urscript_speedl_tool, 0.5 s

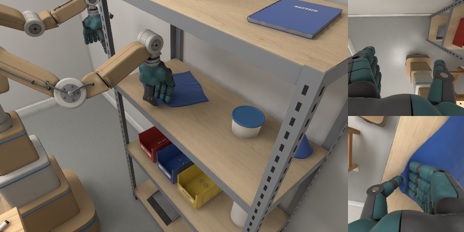R -72 657 891, 4 100 7, 50 -8 86, 16, tips 0 -22 180, 43 20 184, 14 20 184, -14 20 184, -43 20 184. L -449 672 1457, 0 100 0, 61 0 -79, 156, tips 0 97 180, 43 -93 183, 14 -93 183, -14 -93 183, -43 -93 183. Camera 1718, 0 65 76, 100 0 0

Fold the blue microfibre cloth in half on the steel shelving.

speedl(in_tool([0.000, 0.004, 0.002, -0.05, 0.00, 0.00]), a=5) # right
rq_move(255) # right
set_thumb([0.000, 0.039, -0.017]) # right
set_index([0.000, -0.019, -0.008]) # right
set_middle([0.000, -0.019, -0.008]) # right
set_ring([0.000, -0.019, -0.008]) # right
set_little([0.000, -0.019, -0.008]) # right
speedl(in_tool([0.001, 0.000, 0.000, 0.00, 0.00, 0.00]), a=5) # left
rq_move(0) # left
set_thumb([0.000, 0.000, 0.000]) # left
set_index([0.000, 0.000, 0.000]) # left
set_middle([0.000, 0.000, 0.000]) # left
set_ring([0.000, 0.000, 0.000]) # left
set_little([0.000, 0.000, 0.000]) # left
